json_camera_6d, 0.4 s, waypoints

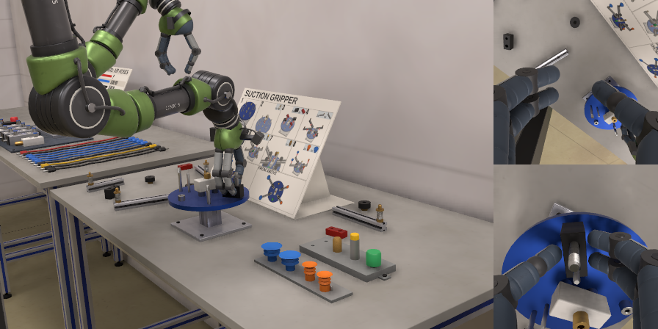R -33 48 1374, 5 97 22, -43 22 -88, 24, tips 0 -22 145, 12 19 147, -12 19 147. L -177 -253 1600, 5 97 25, 96 2 -28, 30, tips 0 24 145, 12 -23 146, -12 -23 147. Base. Camera 490, -5 -97 -25
{"right": {"position": [-0.033, 0.048, 1.374], "rotation": [0.903, 0.053, -0.427, -0.427, 0.221, -0.877], "gripper": 0.024, "thumb": [0.000, -0.022, 0.145], "index": [0.012, 0.019, 0.147], "middle": [-0.012, 0.019, 0.147]}, "left": {"position": [-0.177, -0.253, 1.600], "rotation": [0.273, -0.251, 0.929, 0.961, 0.024, -0.276], "gripper": 0.030, "thumb": [0.000, 0.024, 0.145], "index": [0.012, -0.023, 0.146], "middle": [-0.012, -0.023, 0.147]}, "base": [0.000, 0.000, 0.000]}

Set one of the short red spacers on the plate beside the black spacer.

{"right": {"position": [-0.033, 0.039, 1.372], "rotation": [0.903, 0.053, -0.427, -0.427, 0.221, -0.877], "gripper": 0.030, "thumb": [0.000, -0.024, 0.145], "index": [0.012, 0.023, 0.147], "middle": [-0.012, 0.023, 0.147]}, "left": {"position": [-0.177, -0.253, 1.600], "rotation": [0.273, -0.252, 0.928, 0.961, 0.025, -0.276], "gripper": 0.030, "thumb": [0.000, 0.024, 0.145], "index": [0.012, -0.023, 0.146], "middle": [-0.012, -0.023, 0.147]}, "base": [0.000, 0.000, 0.000]}
